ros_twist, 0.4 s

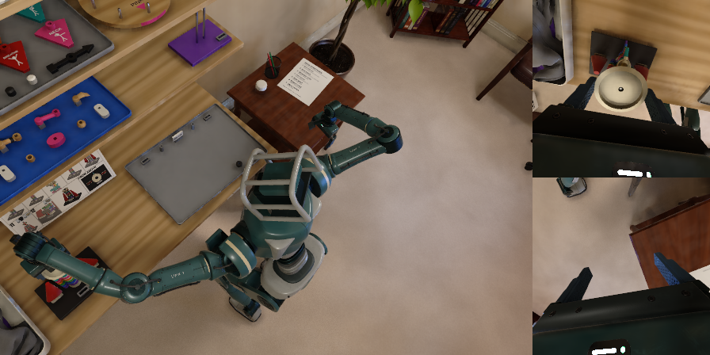R 169 -518 74, 0 0 -100, 99 -17 0, 110. L 425 623 236, 0 0 -100, 0 -100 0, 84. Base. Camera -148 539 1553, 21 -43 -88, -74 -66 15

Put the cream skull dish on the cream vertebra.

right_twist: {linear: {x: 0.000, y: 0.000, z: 0.000}, angular: {x: 0.00, y: 0.00, z: 0.00}}
right_gripper: {position: 0.110}
left_twist: {linear: {x: -0.001, y: -0.001, z: -0.026}, angular: {x: 0.00, y: 0.00, z: 0.00}}
left_gripper: {position: 0.074}
cmd_vel: {linear: {x: 0.000, y: 0.000}, angular: {z: 0.000}}
